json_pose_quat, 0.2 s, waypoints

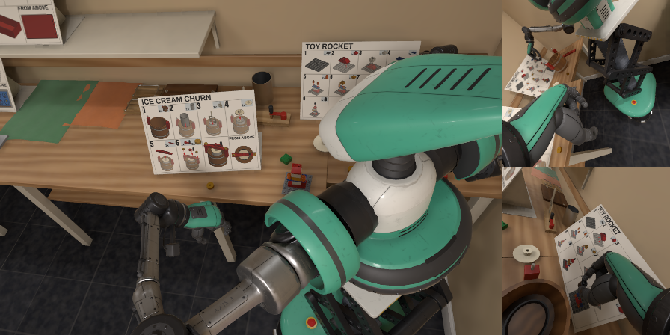R 371 -462 198, 8 11 -99, 99 9 9, 4, tips 16 33 124, 16 59 125, 7 45 63, -10 42 56, -22 41 51. L 275 316 222, 0 0 -100, 26 97 0, 29, tips 15 -16 124, 15 -77 125, 6 -43 74, -10 -40 66, -22 -39 59. Base. Camera -188 397 1076, 54 -27 -79, -58 -81 -12
{"right": {"position": [0.371, -0.462, 0.198], "rotation": [0.006, -0.672, -0.738, -0.067], "gripper": 0.004, "thumb": [0.016, 0.033, 0.124], "index": [0.016, 0.059, 0.125], "middle": [0.007, 0.045, 0.063], "ring": [-0.010, 0.042, 0.056], "little": [-0.022, 0.041, 0.051]}, "left": {"position": [0.275, 0.316, 0.222], "rotation": [0.001, 0.131, 0.991, -0.001], "gripper": 0.029, "thumb": [0.015, -0.016, 0.124], "index": [0.015, -0.077, 0.125], "middle": [0.006, -0.043, 0.074], "ring": [-0.010, -0.040, 0.066], "little": [-0.022, -0.039, 0.059]}, "base": [0.000, 0.000, 0.000]}

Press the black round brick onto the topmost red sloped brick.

{"right": {"position": [0.389, -0.407, 0.214], "rotation": [0.012, -0.615, -0.786, -0.067], "gripper": 0.000, "thumb": [0.016, 0.045, 0.120], "index": [0.018, 0.048, 0.121], "middle": [0.007, 0.045, 0.062], "ring": [-0.010, 0.041, 0.057], "little": [-0.021, 0.041, 0.051]}, "left": {"gripper": 0.030, "middle": [0.006, -0.044, 0.073], "little": [-0.021, -0.039, 0.059]}}
